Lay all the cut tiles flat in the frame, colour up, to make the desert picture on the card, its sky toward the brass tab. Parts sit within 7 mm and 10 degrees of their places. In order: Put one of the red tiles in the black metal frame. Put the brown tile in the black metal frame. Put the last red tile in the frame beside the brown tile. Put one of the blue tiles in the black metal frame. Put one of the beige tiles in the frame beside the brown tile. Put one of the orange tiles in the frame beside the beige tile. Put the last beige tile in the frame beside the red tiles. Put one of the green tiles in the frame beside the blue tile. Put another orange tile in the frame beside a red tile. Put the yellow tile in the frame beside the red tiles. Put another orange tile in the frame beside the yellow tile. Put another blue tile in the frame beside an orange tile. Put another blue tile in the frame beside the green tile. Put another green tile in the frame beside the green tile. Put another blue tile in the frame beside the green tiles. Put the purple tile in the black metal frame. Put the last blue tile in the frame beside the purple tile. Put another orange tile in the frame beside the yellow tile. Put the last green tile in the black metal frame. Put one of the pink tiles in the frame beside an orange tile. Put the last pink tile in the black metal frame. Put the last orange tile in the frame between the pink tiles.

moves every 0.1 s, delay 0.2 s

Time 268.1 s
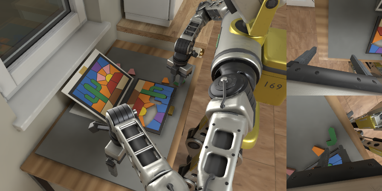C548 R543699451499600500575500433032e577638513 L488669336499600500549500587110e526603275

R509504508500499499500
R504503504
R502502502
hold
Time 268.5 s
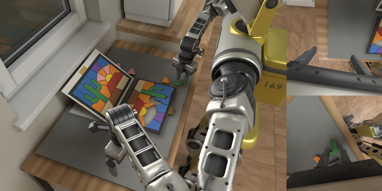C548 R549701456500600500576500435032e587633517 L488669336499600500549500587110e526603275

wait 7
R499501500
R498503499
R498504499
R499505500
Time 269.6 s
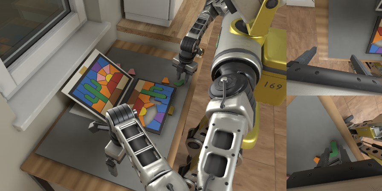C548 R550701456500600500576500435032e587633517 L487669336499600500549500587110e526604275

R500504500
R501504499
R500503499
R499502500
